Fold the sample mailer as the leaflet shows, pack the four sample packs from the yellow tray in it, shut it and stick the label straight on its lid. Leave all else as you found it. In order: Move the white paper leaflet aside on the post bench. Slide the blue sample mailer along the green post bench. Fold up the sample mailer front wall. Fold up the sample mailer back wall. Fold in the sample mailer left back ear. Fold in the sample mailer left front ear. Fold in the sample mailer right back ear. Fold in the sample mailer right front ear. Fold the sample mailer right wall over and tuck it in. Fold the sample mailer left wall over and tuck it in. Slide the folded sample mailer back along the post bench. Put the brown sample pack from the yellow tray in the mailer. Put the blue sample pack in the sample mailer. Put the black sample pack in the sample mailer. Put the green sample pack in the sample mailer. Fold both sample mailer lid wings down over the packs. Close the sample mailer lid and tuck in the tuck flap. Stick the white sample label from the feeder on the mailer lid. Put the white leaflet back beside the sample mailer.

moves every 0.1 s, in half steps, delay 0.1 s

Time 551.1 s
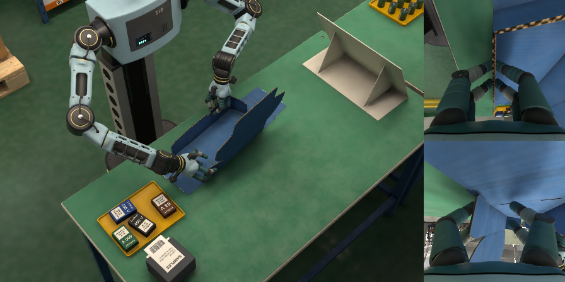C553 R486916539566566536451501587049t519467631i519533631m481533631r481465631e383851539 L497914602484593468574490433000t519505629i519493630m481493631r481505631e529863691

R481492527502496499500r500502499
R485492529502496499500r500503499 L500506500
R489492530500496500500r500504499
R493492532500496500500
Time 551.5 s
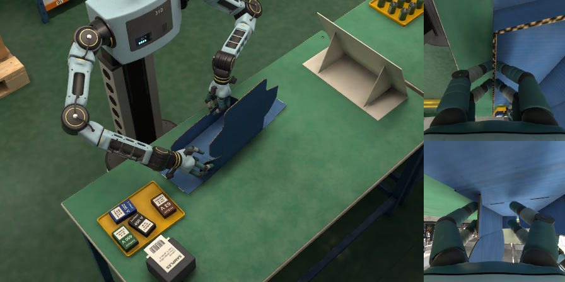C553 R483915543566565538450500586050t519467631i519533631m481533631r481464631e380850539 L497914601484593468574490433000t519505629i519493630m481493631r481505631e529863691

R499492533500494500500r500505500 L500504500
R503492534r500505500e503492497
R506494532500496500500r500505500
R508496530500496500500r500505500 L498506501
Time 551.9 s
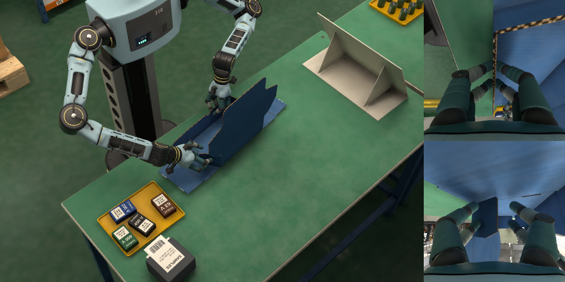C553 R483914548565565539448500585050t519467631i519533631m481533631r481466631e379849538 L497914601484594468574490433000t519505629i519493630m481493631r481505631e529863691

R509498529500496500500
R513498528500494500500 L498504501
R519498526
R522500523500494500500
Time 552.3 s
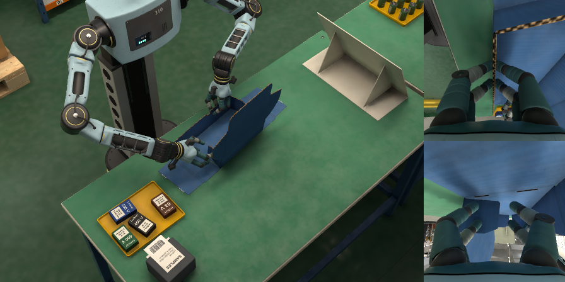C553 R485914553564565541446500584050t519467631i519533631m481533631r481469631e381849538 L497914601484594468574490433000t519505629i519493630m481493631r481505631e528863691

R525500520 L500506500
R521500516500496500500r500501500
R513500510r500499500
L498504501
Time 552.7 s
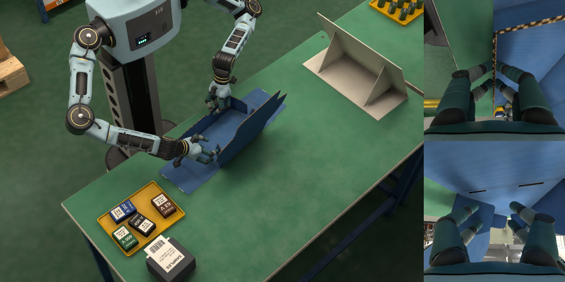C553 R489914555563565543444500583050t519467631i519533631m481533631r481470631e385850539 L497914601484593468574490433000t519505629i519493630m481493631r481505631e528863691

Rr500498500
Rr500498500
Rr500497500
hold
